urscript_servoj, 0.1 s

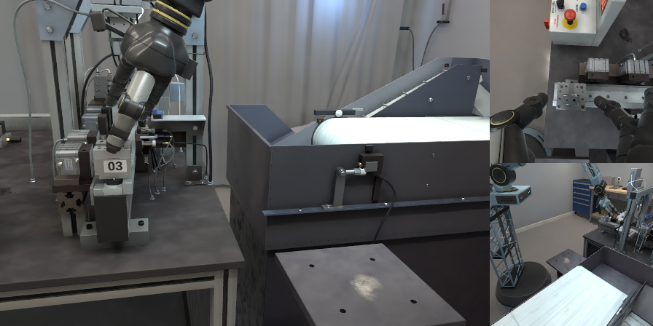R joints 2 53 10 94 -147 -16 -162, 859 156 327, 32 31 -90, 70 -71 0, 84, tips 0 -55 176, 30 125 157, 0 53 178, -30 125 157. Torso joints 680. Camera 370 577 484, 49 -81 -32, -85 -53 4
servoj([0.0265, 0.9248, 0.1783, 1.6353, -2.5626, -0.2811, -2.8240])
rq_move(114)
set_thumb([0.000, -0.055, 0.176])
set_index([0.030, 0.125, 0.157])
set_middle([0.000, 0.053, 0.178])
set_ring([-0.030, 0.125, 0.157])
set_torso([0.680])

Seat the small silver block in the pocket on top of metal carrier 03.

servoj([0.0207, 0.8990, 0.1682, 1.6443, -2.5632, -0.2977, -2.8148])
rq_move(112)
set_ring([-0.030, 0.125, 0.156])
